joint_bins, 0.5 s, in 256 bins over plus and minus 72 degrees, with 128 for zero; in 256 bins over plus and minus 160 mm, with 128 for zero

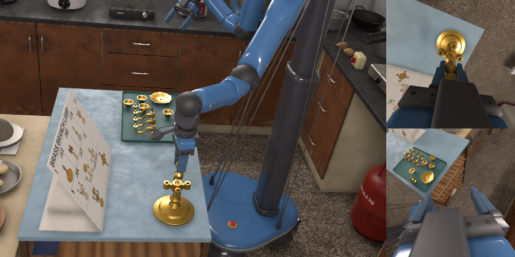R joints 50 0 117 52 -109 -71, 417 -363 264, 55 50 -67, 67 -74 0, 94. L joints 47 36 67 1 -102 141, 462 628 203, 1 0 -100, -14 99 0, 28. Torso joints 842. Base. Camera 640 1757 1126, -15 -81 -56, -99 10 12

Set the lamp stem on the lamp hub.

128 128 128 128 128 128 255 127 128 127 127 130 128 53 128 128 128 128
